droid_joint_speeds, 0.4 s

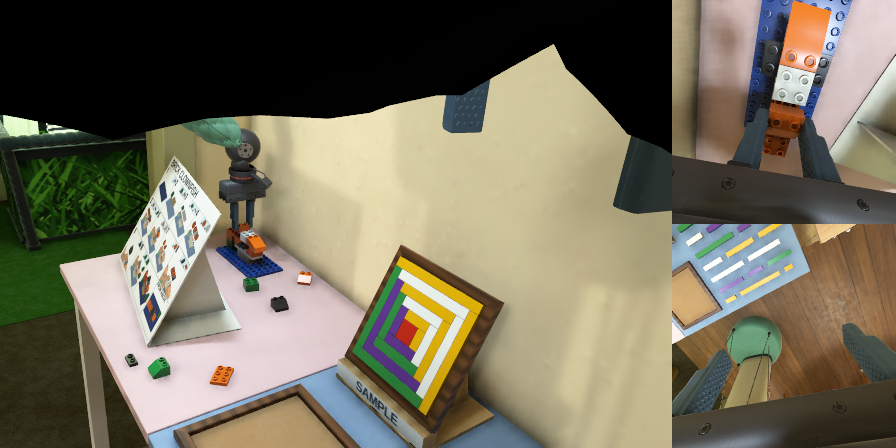R joints 65 71 -42 122 -84 115 -132, 600 -433 618, 0 0 -100, 0 -100 0, 110. L joints 75 66 -113 71 97 -54 -71, 720 737 92, 0 -1 -100, -96 -27 1, 30. Torso joints 887. Base. Camera 423 -633 672, 35 86 -38, 93 -35 6

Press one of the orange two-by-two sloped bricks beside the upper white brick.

[0.00, 0.00, 0.00, 0.00, 0.00, 0.00, 0.00, 0.00, -0.02, 0.00, 0.00, -0.01, 0.00, 0.01, -0.01, 1.00, 0.000, 0.000, 0.000, 0.000]
